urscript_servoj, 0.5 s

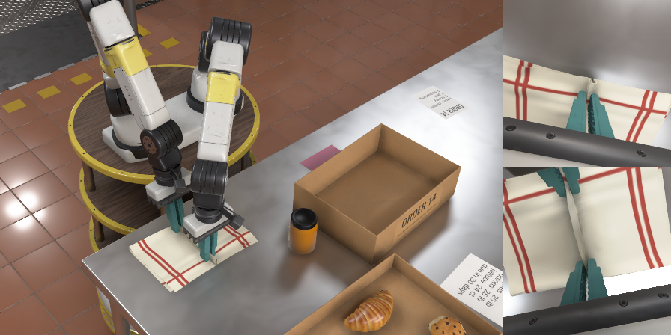R joints 34 11 19 139 -26 22 7, 423 -260 18, 14 1 -99, 0 -100 -1, 6. L joints -39 54 4 73 -9 62 47, 544 -260 17, -7 0 -100, 0 -100 0, 6. Camera 1465 -942 1281, -57 50 -65, 65 76 1
servoj([0.5962, 0.1847, 0.3292, 2.4340, -0.4586, 0.3870, 0.1247]) # right
rq_move(241) # right
servoj([-0.6817, 0.9465, 0.0721, 1.2814, -0.1498, 1.0815, 0.8155]) # left
rq_move(240) # left

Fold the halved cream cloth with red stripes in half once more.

servoj([0.5842, 0.1805, 0.3232, 2.4353, -0.4730, 0.3904, 0.1431]) # right
rq_move(253) # right
servoj([-0.6822, 0.9453, 0.0723, 1.2785, -0.1495, 1.0871, 0.8155]) # left
rq_move(252) # left
